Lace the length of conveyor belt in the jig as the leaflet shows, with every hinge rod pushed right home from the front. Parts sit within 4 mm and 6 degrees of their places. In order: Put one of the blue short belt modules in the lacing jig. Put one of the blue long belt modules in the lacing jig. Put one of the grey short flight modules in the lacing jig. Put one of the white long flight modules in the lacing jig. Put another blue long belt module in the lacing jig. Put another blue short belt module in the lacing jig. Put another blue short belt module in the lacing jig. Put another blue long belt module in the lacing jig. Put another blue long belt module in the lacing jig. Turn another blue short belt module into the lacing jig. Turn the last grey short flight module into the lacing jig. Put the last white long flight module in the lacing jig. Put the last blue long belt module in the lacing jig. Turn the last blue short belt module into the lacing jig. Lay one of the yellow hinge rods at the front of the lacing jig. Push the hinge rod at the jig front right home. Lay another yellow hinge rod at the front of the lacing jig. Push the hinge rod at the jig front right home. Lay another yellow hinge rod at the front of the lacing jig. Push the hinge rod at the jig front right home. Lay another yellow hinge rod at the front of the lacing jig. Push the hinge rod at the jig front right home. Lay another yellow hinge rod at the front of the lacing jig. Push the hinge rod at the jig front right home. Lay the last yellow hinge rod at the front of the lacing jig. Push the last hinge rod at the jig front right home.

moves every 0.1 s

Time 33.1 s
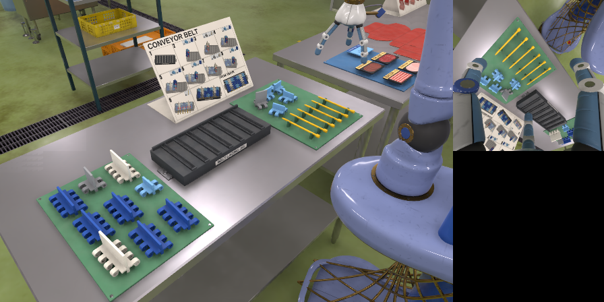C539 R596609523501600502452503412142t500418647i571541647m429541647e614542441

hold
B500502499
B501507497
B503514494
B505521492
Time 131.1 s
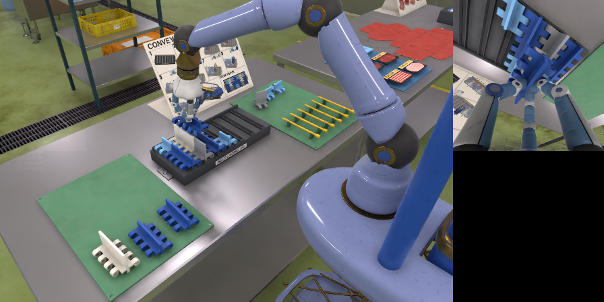C539 R475643476494599514425504434001t500489646i505505644m495505645e549561441

R524499536
R522503531500500499500
R518511525
R511518516
R505522507
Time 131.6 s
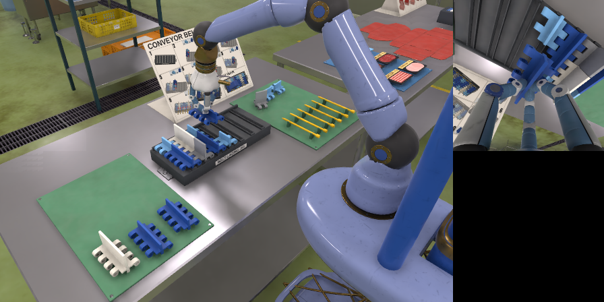C539 R486647493495599514425506434001t500489646i505505644m495505645e553561447

R501522502
R500518500
R500513500
R501508500
R500505500
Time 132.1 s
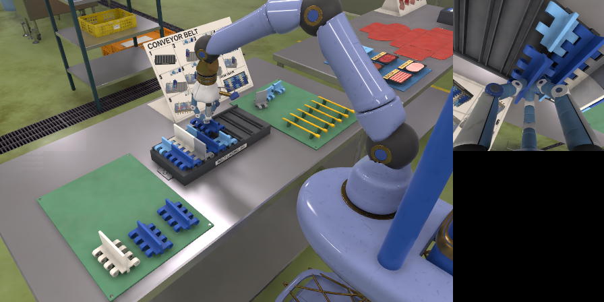C539 R486656494495599514425506434001t500489646i505505644m495505645e551564449

hold
hold
hold
R501499499
R502500498
R503500497
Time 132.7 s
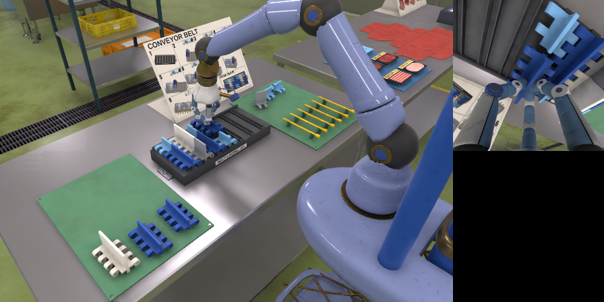C539 R487657493495599514425506434001t500489646i505505644m495505645e551564449

R503500497499500500500
R502500497
R502500498
R501500499
R500501500
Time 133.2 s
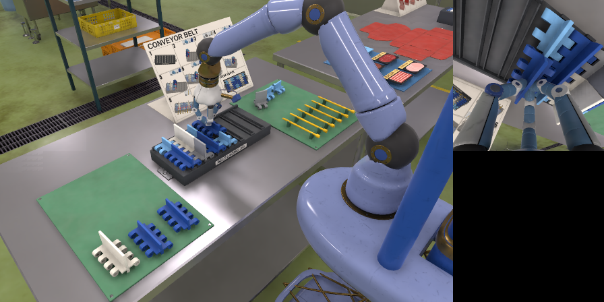C539 R488657492495599514425505434001t500489646i505505644m495505645e552563449

R500502500
R500502500
R501503500
R500504500
R500504500
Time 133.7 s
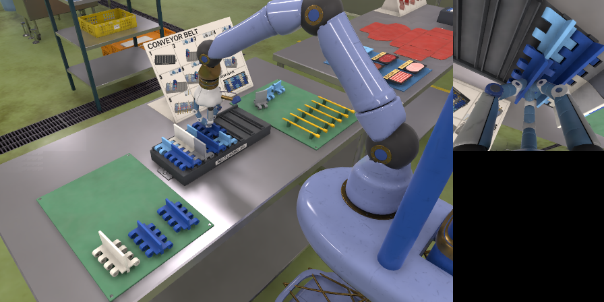C539 R488659492495599514425505434001t500489646i505505644m495505645e551563449

R500504500
R501503500
R500503500
R500503500
R500504500
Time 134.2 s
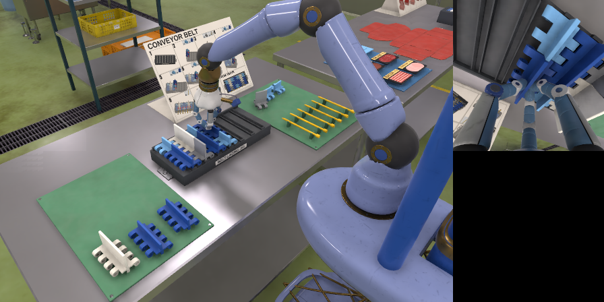C539 R488661492495599514425505434001t500489646i505505644m495505645e551564449

hold
hold
hold
hold
R500500500t500511494i489492492m512492492
Rt500501500i499500500m501500500
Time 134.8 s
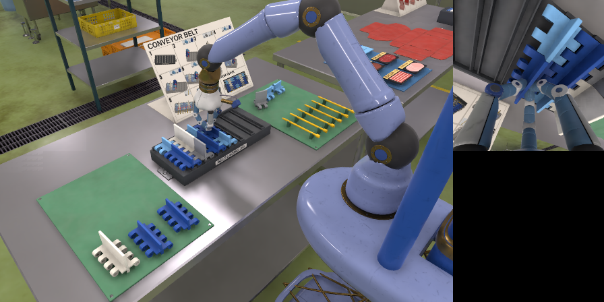C539 R488662492495599514425505434001t500489646i506505644m495505645e550564450

Rt500499500i501500500m499500500
Rt500499500i501500500m499500500
Rt500498499i501500499m499500499
Rt500498499i502501499m498501499
R501500500t500491499i508503500m491504500
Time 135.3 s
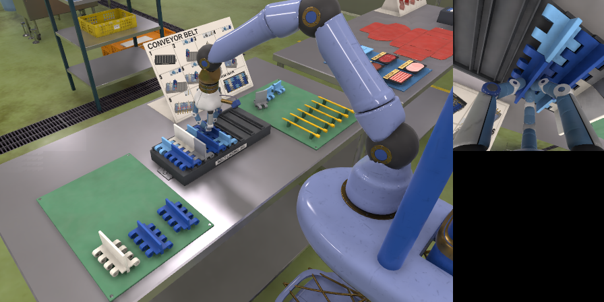C539 R488662492495599514425505434009t500485646i508507644m492507645e550564450

Rt500493500i510504501m489504501
Ri508503502
Rt500499501m495501501
Ri502500501
hold
hold
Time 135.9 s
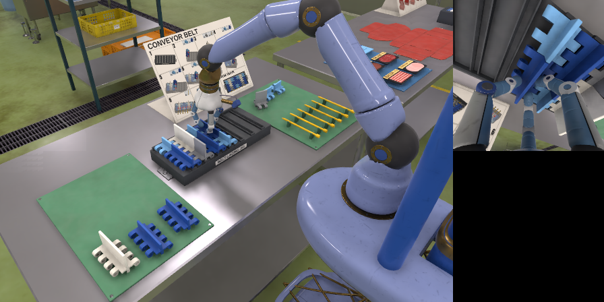C539 R488662492495599514425505434026t500479647i518510646m482510646e550564450

R500492500
R500482500
R500472500
R499467497
R495472484
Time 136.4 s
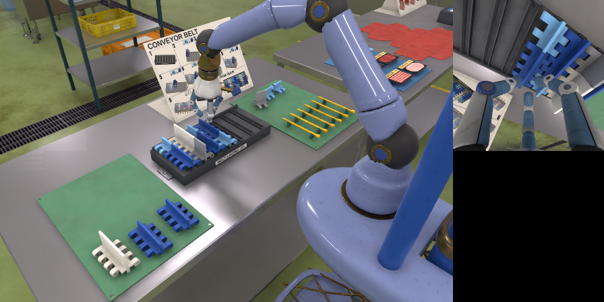C539 R488650491495599514425505434026t500479647i518510646m482510646e553561447

R490480469499500499500
R486490459
R485497455498500498500t500499500i501501500m499501500
R484499453
R484500453498500499500i502501500
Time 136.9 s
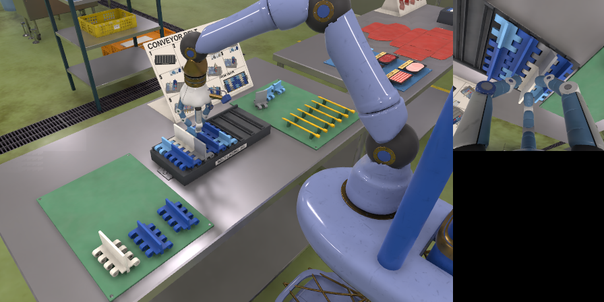C539 R480646467497599512425505434028t500478647i519511646m481511646e551558438

R485500452498500499500
R485500452498500499500
R485500452498500499500m499500500
R485501453498500499500t500499500
R485500453498500499500
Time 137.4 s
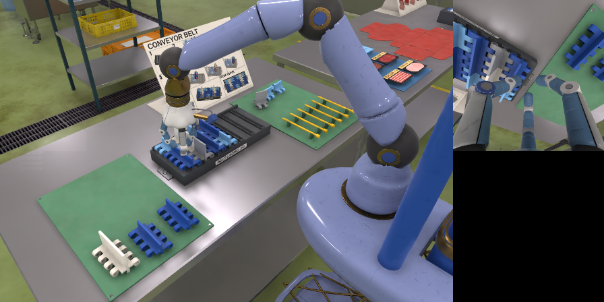C539 R472646441499600509425505434030t500477647i520511646m480511646e545559430

R485500453498500499500t500499500
R484500454498500500500
R484501453498500500500
R485500453498500499500
R486499453498499499500
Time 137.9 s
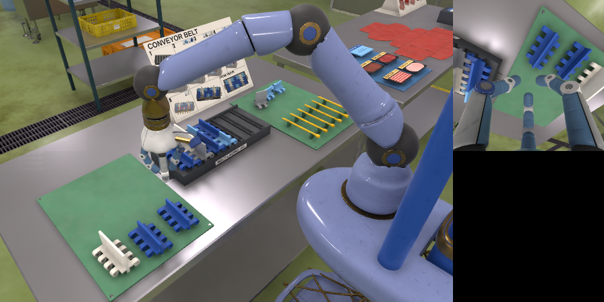C539 R463646415501600506425504434030t500477647i520511646m480511646e537563421

R486500453498499500500
R485500453498500500500
R485502453498500499500
R486506456498500499500
R489518468
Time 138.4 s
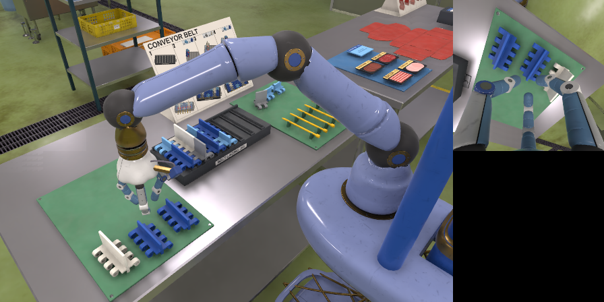C539 R456647393503600503426504433030t500477647i520511646m480511646e528572410

R494530481
R498532493
R499528498
R500520500
R500513500
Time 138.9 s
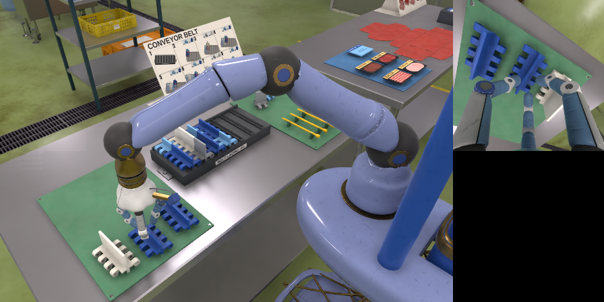C539 R455662388503600503426504433030t500477647i520511646m480511646e523578408

R501506500
hold
R500500500
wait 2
R500503501
R500508502499500501500
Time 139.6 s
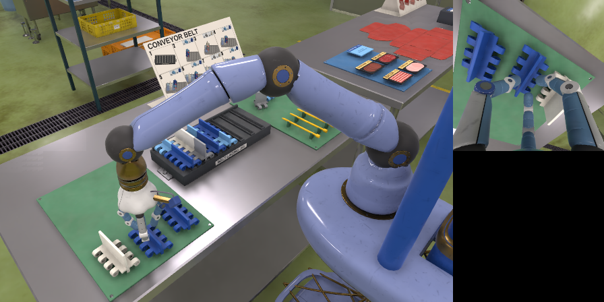C539 R455665388502600502426503433030t500477647i520511646m480511646e523579408

R500511502
R500511500
R500510500
R500507500
R500503500
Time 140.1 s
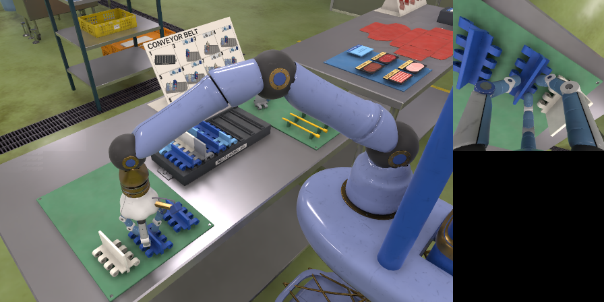C539 R455670388502600502426502433030t500477647i520511646m480511646e522580408

R500501500
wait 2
Rt500503500i498499500m502499500
Rt500505500i496498500m504498500
Rt500505500i496498500
Rt500505500i496498500m504498500
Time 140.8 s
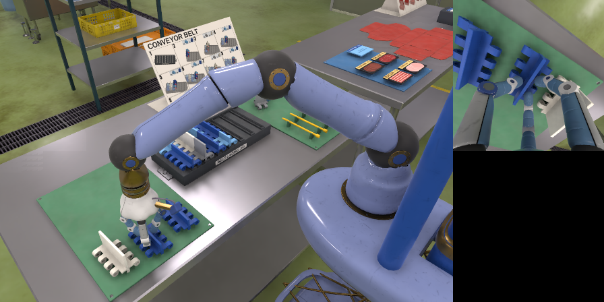C539 R454670388501600502426502433023t500481647i517510646m483510646e522581408

Rt500505500i496498500m504498500
Rt500505500i496498500m504498500
Rt500505500i496497500m504498500
Rt500505500i496497500m504498500
Rt500501500i496497500m504497500
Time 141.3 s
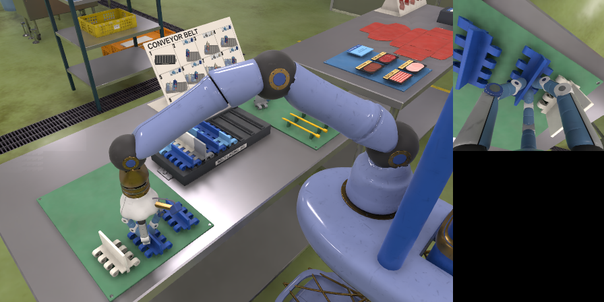C539 R454670388501600502426502433011t500487647i512507647m488507647e522581408

Ri500500499m504497500
Rm505497499
Rm505496499
Rm505496499
Rm505496499
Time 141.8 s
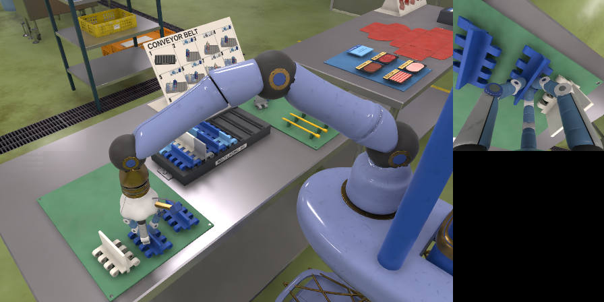C539 R454670388501600502426502433009t500486648i512507646m492506648e522581408

Rt500510495i491494495m510493493
R501499500t500519490i481489488m519488485
R500494500t500524485i476486482m524484478
R500487500i479487485
R500480501i479487483m522483480
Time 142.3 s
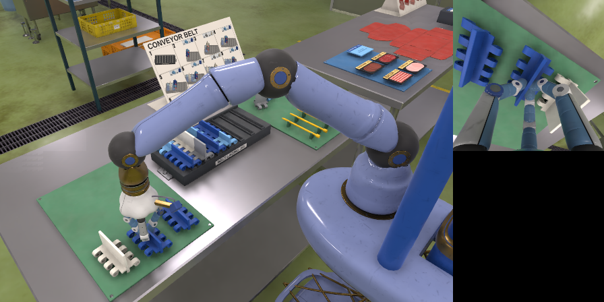C539 R454667388501600502426502433001t500489646i507505644m496505645e522579408

R501475501
R501469501
R501465503
R504463509
R509464518
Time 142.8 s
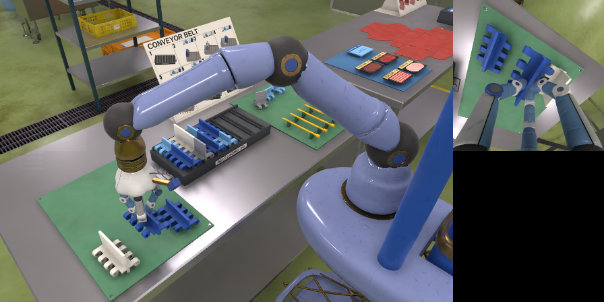C539 R455651390501600502426502433001t500489646i507505644m496505645e527573410

R514473528
R518483537500499499500i479487484m521482481
R520492541
R521498542
R522500542
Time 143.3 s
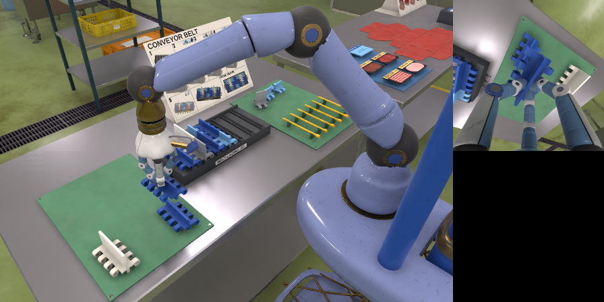C539 R465643409501600501426502433001t500489646i506505644m496505645e538562419

R522499542501500499500
R521499542
R521500543
R521500543501500499500m520481481
R522500542
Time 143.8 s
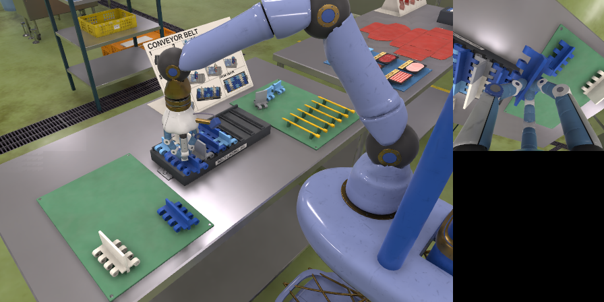C539 R476643433502600503426503433001t500489646i506505644m496505645e548556427

R521500542
R521499543
R520499543501501498500
R521500543
R521500543
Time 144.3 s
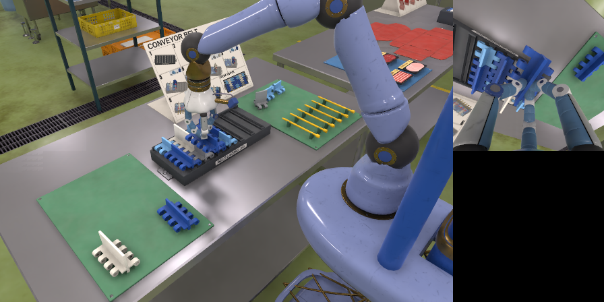C539 R488643456503600503426505433001t500489646i506505644m496505645e555554434

R521499543
R521499543
R521499543501500499500
R520499541t501522486m519480481
R520500540
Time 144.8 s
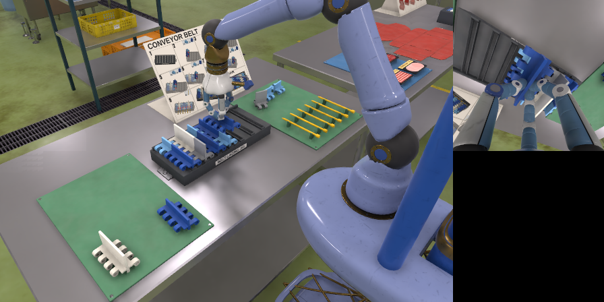C539 R499642480504600504426505433001t500489646i506505643m496505645e560554441

R518506535
R515513529
R508520516
R503523506
R501522501
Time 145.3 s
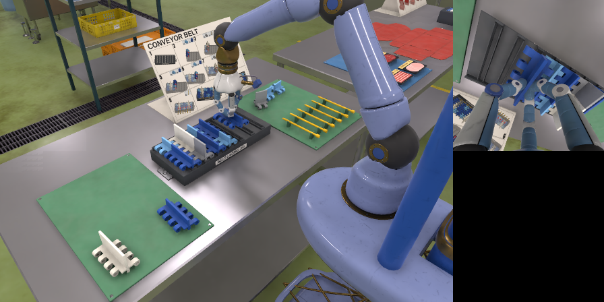C539 R505650492504600504426506433001t500489646i506505643m496504645e560557448

R501517500
R500512499
R500507499t501523486m519479481
R500503500
hold
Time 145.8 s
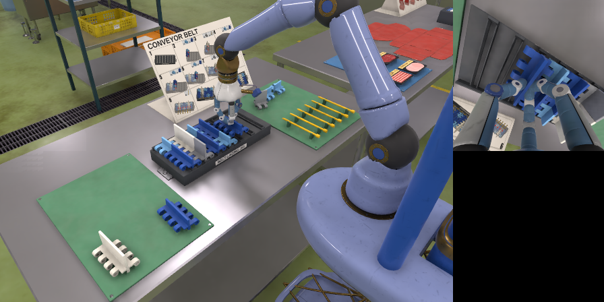C539 R505657492504600504426506433001t500489646i506505643m496504646e559559449

hold
hold
R500500499
R500502499499499501500t501523486m518479481
Rt501523486
R500501500t501523486
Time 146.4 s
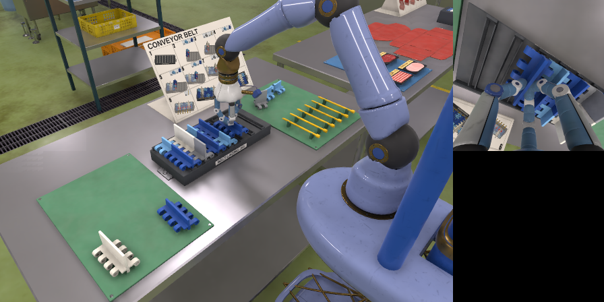C539 R505657492503600503426505432001t500489646i506505643m495504646e559559450

R500502500t501523486
R500502500t501523486
R500503500t501523485
R500504500t501523485
R500504500t501523485
